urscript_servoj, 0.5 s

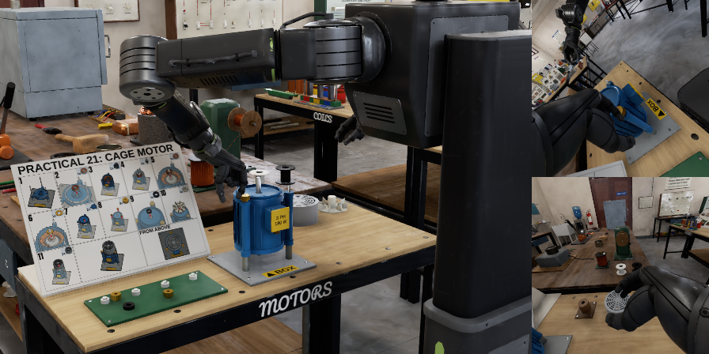R joints 41 70 -65 114 31 -27 103, 526 -222 1022, 23 67 -71, 95 -32 0, 35, tips 13 15 104, 20 63 105, 5 63 105, -8 34 56, -18 33 50. L joints 85 52 -115 99 120 -39 -66, 455 165 956, 0 0 -100, 0 100 0, 18, tips 12 -16 105, 13 -56 104, 6 -36 62, -8 -34 55, -18 -33 50. Torso joints 846. Base. Camera -795 942 1412, 79 -55 -27, -57 -82 -1
servoj([0.7158, 1.2212, -1.1308, 1.9916, 0.5352, -0.4772, 1.7913]) # right
rq_move(145) # right
set_thumb([0.013, 0.015, 0.104]) # right
set_index([0.020, 0.063, 0.105]) # right
set_middle([0.005, 0.063, 0.105]) # right
set_ring([-0.008, 0.034, 0.056]) # right
set_little([-0.018, 0.033, 0.050]) # right
servoj([1.4844, 0.9128, -2.0103, 1.7291, 2.0896, -0.6723, -1.1471]) # left
rq_move(199) # left
set_thumb([0.012, -0.016, 0.105]) # left
set_index([0.013, -0.056, 0.104]) # left
set_middle([0.006, -0.036, 0.062]) # left
set_ring([-0.008, -0.034, 0.055]) # left
set_little([-0.018, -0.033, 0.050]) # left
set_torso([0.846])
set_base([0.000, 0.000, 0.0000])

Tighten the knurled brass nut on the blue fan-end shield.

servoj([0.7191, 1.2245, -1.1316, 1.9933, 0.5415, -0.4767, 1.7884]) # right
set_thumb([0.012, 0.016, 0.104]) # right
set_middle([0.005, 0.062, 0.105]) # right
set_little([-0.017, 0.033, 0.050]) # right
servoj([1.4876, 0.8682, -2.0080, 1.6911, 2.1051, -0.6723, -1.1418]) # left
rq_move(183) # left
set_thumb([0.013, -0.016, 0.105]) # left
set_index([0.011, -0.067, 0.105]) # left
set_middle([0.005, -0.036, 0.062]) # left
set_torso([0.844])
set_base([0.000, 0.000, -0.0004])
